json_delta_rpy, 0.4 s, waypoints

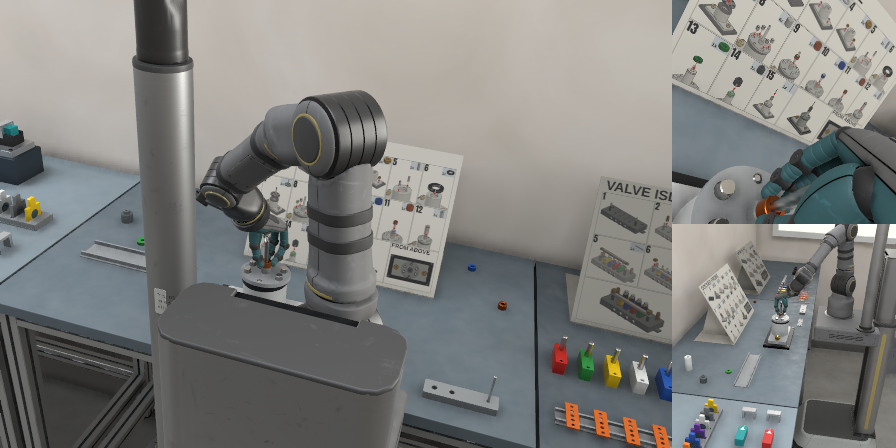R 337 198 983, 0 3 -100, 87 -49 -2, 9, tips 12 27 104, 20 49 106, 5 50 105. Base. Camera -558 -126 1592, 85 19 -48, 27 -96 9

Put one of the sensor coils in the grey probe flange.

{"arm": {"position": {"x": 0.0, "y": -0.2, "z": -0.3}, "grip": 0.17, "thumb": {"thumb_x": 0.1, "thumb_y": -2.4, "thumb_z": -0.1}, "index": {"index_x": 0.1, "index_y": 1.5, "index_z": -0.1}, "middle": {"middle_x": 0.0, "middle_y": 1.5, "middle_z": -0.2}}}
